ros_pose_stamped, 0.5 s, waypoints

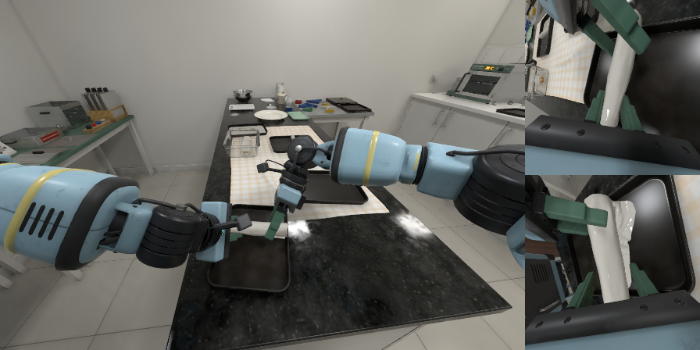R 498 -21 40, -42 39 -82, 87 -9 -48, 60. L 500 65 41, 62 -35 -70, -74 3 -67, 28. Base. Head 0 35. Camera 209 0 409, 82 0 -57, 0 -100 0
right_pose: {position: {x: 0.4977, y: -0.0213, z: 0.0401}, orientation: {x: -0.736, y: -0.607, z: 0.037, w: 0.297}}
right_gripper: {position: 0.0598}
left_pose: {position: {x: 0.5000, y: 0.0648, z: 0.0406}, orientation: {x: -0.597, y: 0.704, z: -0.361, w: 0.134}}
left_gripper: {position: 0.0275}
base: {forward: 0.0000, left: 0.0000, turn_left: 0.000}
head: {pan: 0.002, tilt: 0.612}

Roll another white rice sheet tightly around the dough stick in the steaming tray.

right_pose: {position: {x: 0.4967, y: -0.0192, z: 0.0364}, orientation: {x: -0.736, y: -0.607, z: 0.037, w: 0.297}}
right_gripper: {position: 0.0538}
left_pose: {position: {x: 0.4999, y: 0.0651, z: 0.0406}, orientation: {x: -0.597, y: 0.703, z: -0.362, w: 0.133}}
left_gripper: {position: 0.0251}
base: {forward: -0.0002, left: 0.0000, turn_left: 0.000}
